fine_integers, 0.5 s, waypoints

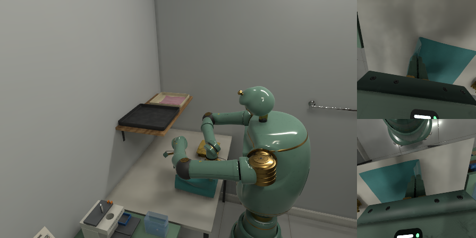R 298 -3 136, 0 3 -100, 0 100 3, 2. L 485 -4 132, 0 4 -100, 0 -100 -4, 2. Base. Camera 147 1006 1010, 28 -86 -43, -95 -30 -3
29850,-348,13590,2,-31365,-442,186,48461,-445,13228,-31050,-35,55,190,0,0,0

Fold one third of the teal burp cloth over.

29898,-3587,11477,-3,-31378,-908,288,48465,-3707,11210,-30766,-41,34,292,-2,3,-2
